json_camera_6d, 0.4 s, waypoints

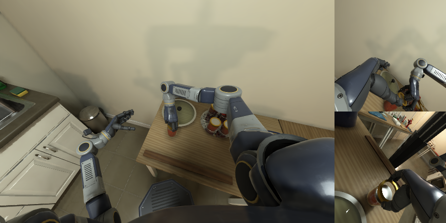R 37 79 711, 0 61 79, 16 78 -60, 63, tips 15 8 124, 24 87 125, 6 87 125, -10 42 56, -22 41 51. L -191 44 608, 96 -17 22, 27 76 -59, 96, tips 15 12 123, 21 -106 124, 4 -106 125, -12 -107 122, -27 -102 104. Base. Camera 743, 0 -61 -79
{"right": {"position": [0.037, 0.079, 0.711], "rotation": [0.987, -0.123, 0.101, 0.159, 0.780, -0.605], "gripper": 0.063, "thumb": [0.015, 0.008, 0.124], "index": [0.024, 0.087, 0.125], "middle": [0.006, 0.087, 0.125], "ring": [-0.010, 0.042, 0.056], "little": [-0.022, 0.041, 0.051]}, "left": {"position": [-0.191, 0.044, 0.608], "rotation": [0.068, -0.628, -0.775, 0.266, 0.760, -0.592], "gripper": 0.096, "thumb": [0.015, 0.012, 0.123], "index": [0.021, -0.106, 0.124], "middle": [0.004, -0.106, 0.125], "ring": [-0.012, -0.107, 0.122], "little": [-0.027, -0.102, 0.104]}, "base": [0.000, 0.000, 0.000]}

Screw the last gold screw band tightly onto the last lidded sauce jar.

{"right": {"position": [0.036, 0.076, 0.714], "rotation": [0.995, 0.081, -0.059, -0.100, 0.791, -0.604], "gripper": 0.049, "thumb": [0.018, 0.044, 0.117], "index": [0.022, 0.067, 0.123], "middle": [0.006, 0.070, 0.122], "ring": [-0.010, 0.043, 0.056], "little": [-0.021, 0.041, 0.052]}, "left": {"position": [-0.191, 0.044, 0.608], "rotation": [0.068, -0.628, -0.775, 0.266, 0.760, -0.592], "gripper": 0.096, "thumb": [0.016, 0.013, 0.123], "index": [0.021, -0.107, 0.124], "middle": [0.004, -0.106, 0.125], "ring": [-0.012, -0.107, 0.122], "little": [-0.028, -0.106, 0.101]}, "base": [0.000, 0.000, 0.000]}
